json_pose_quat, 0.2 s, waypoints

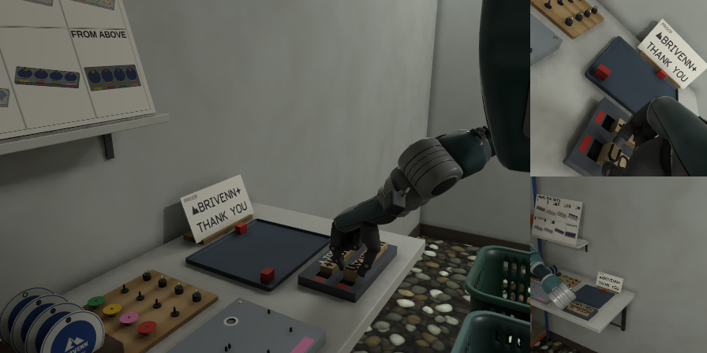R 300 -265 42, 4 -2 -100, 100 -6 4, 9, tips 16 30 124, 16 64 125, 7 45 63, -10 43 56, -22 42 51. Base. Camera 87 390 412, 49 -83 -29, -87 -50 -3
{"arm": {"position": [0.300, -0.265, 0.042], "rotation": [0.021, 0.728, 0.685, 0.006], "gripper": 0.009, "thumb": [0.016, 0.030, 0.124], "index": [0.016, 0.064, 0.125], "middle": [0.007, 0.045, 0.063], "ring": [-0.010, 0.043, 0.056], "little": [-0.022, 0.042, 0.051]}, "base": [0.000, 0.000, 0.000]}

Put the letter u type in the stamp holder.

{"arm": {"position": [0.300, -0.265, 0.039], "gripper": 0.000, "thumb": [0.016, 0.038, 0.122], "index": [0.017, 0.054, 0.122], "ring": [-0.010, 0.042, 0.056], "little": [-0.022, 0.042, 0.050]}}
